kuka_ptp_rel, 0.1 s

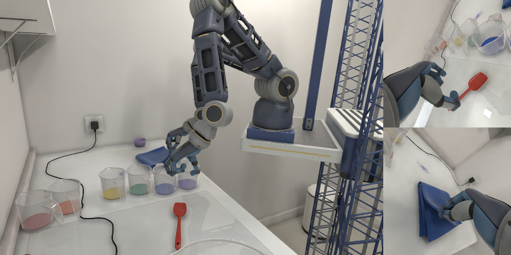R joints -12 62 24 126 26 -61 -22, 622 98 72, 20 4 -98, 96 19 21, 0, tips 11 35 105, 19 36 103, 2 44 107, -8 35 48. L joints 40 44 -30 133 116 46 -153, 432 461 142, -6 -2 -100, -94 -32 6, 29, tips 13 -11 90, 13 -69 92, 5 -36 62, -9 -34 55. Torso joints 753. Camera 189 1112 494, 31 -91 -28, -95 -32 2

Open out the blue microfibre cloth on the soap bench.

R: PTP_REL {A1 -0.07, A2 -0.07, A3 0.05, A4 0.04, A5 0.12, A6 -0.01, A7 -0.01}
R: SET_ring({ring_x 0.0, ring_y 1.3, ring_z -1.2})
L: GRIP(29.2)
